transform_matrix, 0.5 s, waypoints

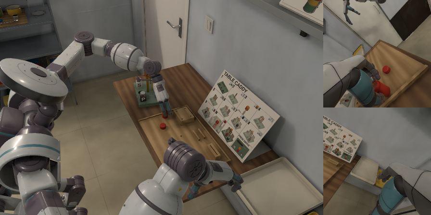R 676 -497 335, 0 0 -100, 100 0 0, 119, tips 21 -14 152, 30 130 154, 6 130 155. L 727 193 65, 21 -9 -97, -5 99 -11, 42, tips 22 -27 153, 33 -89 155, 9 -90 154. Camera 386 -908 1122, 21 71 -67, 96 -28 0
right matrix: 0.000 1.000 0.000 0.676 1.000 0.000 0.000 -0.497 0.000 0.000 -1.000 0.335; gripper: 0.119; thumb: 0.021 -0.014 0.152; index: 0.030 0.130 0.154; middle: 0.006 0.130 0.155
left matrix: -0.976 -0.046 0.214 0.727 -0.068 0.993 -0.094 0.193 -0.208 -0.106 -0.972 0.065; gripper: 0.042; thumb: 0.022 -0.027 0.153; index: 0.033 -0.089 0.155; middle: 0.009 -0.090 0.154

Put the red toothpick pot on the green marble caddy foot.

right matrix: 0.001 1.000 -0.001 0.676 1.000 -0.001 0.000 -0.497 0.000 -0.001 -1.000 0.335; thumb: 0.021 -0.013 0.152
left matrix: -0.976 -0.046 0.214 0.727 -0.067 0.993 -0.094 0.193 -0.208 -0.106 -0.972 0.065; gripper: 0.016; thumb: 0.021 -0.034 0.153; index: 0.033 -0.079 0.155; middle: 0.009 -0.080 0.154
